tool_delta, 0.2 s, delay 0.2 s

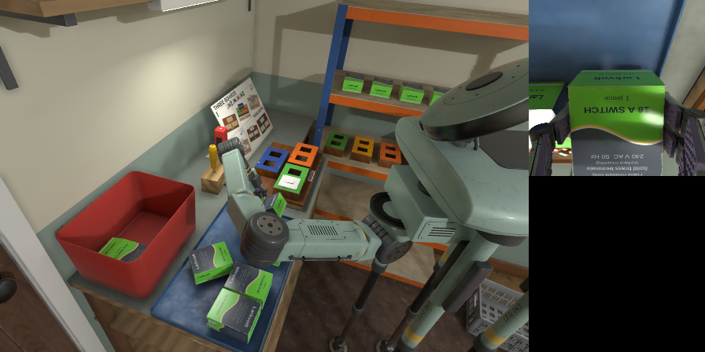R 28 722 757, 42 90 -13, 32 -1 95, 84. Base. Camera 788, 4 60 80, 100 -6 0

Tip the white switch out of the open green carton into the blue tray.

R506501495500478500492 B500500500
